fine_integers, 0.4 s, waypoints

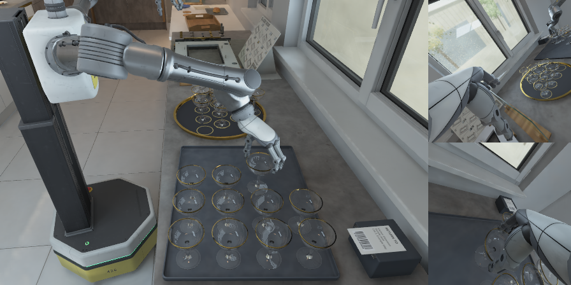R 581 -632 153, 0 -1 -100, 59 -81 1, 80, tips 11 5 134, 25 102 138, 7 100 136, -11 100 131. L 517 346 385, 23 -21 -95, -71 63 -31, 104, tips 9 10 133, 25 -112 135, 6 -113 135, -11 -113 131. Base. Camera 227 -1237 704, 26 77 -58, 95 -32 0
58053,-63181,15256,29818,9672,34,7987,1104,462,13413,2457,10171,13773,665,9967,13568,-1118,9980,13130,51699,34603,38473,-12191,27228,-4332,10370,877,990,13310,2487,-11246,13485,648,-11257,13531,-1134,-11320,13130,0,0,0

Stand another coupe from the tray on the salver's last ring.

54940,-48012,17412,29800,9990,-74,6522,804,1361,13413,2465,10329,13647,668,9398,13539,-1119,9996,13134,51696,34666,38466,-12195,27225,-4349,10370,877,988,13310,2492,-11248,13484,654,-11253,13532,-1134,-11319,13130,9,5,2
